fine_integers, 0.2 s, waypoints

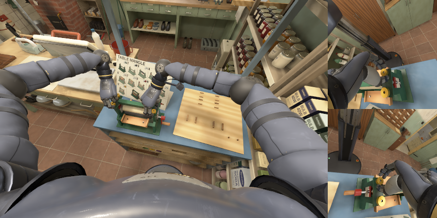R 426 77 225, 0 0 -100, -82 58 0, 25, tips 14 26 125, 24 67 125, 6 66 125, -10 43 56, -22 42 51. L 461 306 227, 0 0 -100, 99 17 0, 25, tips 16 -26 125, 25 -65 125, 6 -67 125, -10 -42 56, -22 -42 51. Base. Camera 119 4 749, 52 3 -85, 6 -100 0
42627,7652,22473,-14456,27831,8,2526,1388,2614,12458,2419,6683,12526,625,6597,12504,-993,4309,5569,-2179,4155,5079,46085,30580,22677,20204,24037,36,2498,1608,-2588,12467,2452,-6469,12546,589,-6704,12496,-989,-4183,5623,-2175,-4170,5117,0,0,0

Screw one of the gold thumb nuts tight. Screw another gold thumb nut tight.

42650,7661,22557,-20268,23985,-98,3729,1409,1962,12482,2415,7248,12556,624,7230,12532,-996,4128,5952,-2079,3855,5479,46105,30603,22656,14282,27971,37,3615,1508,-2088,12467,2449,-7179,12546,589,-7104,12496,-989,-4083,6222,-2175,-4070,5417,7,1,-7
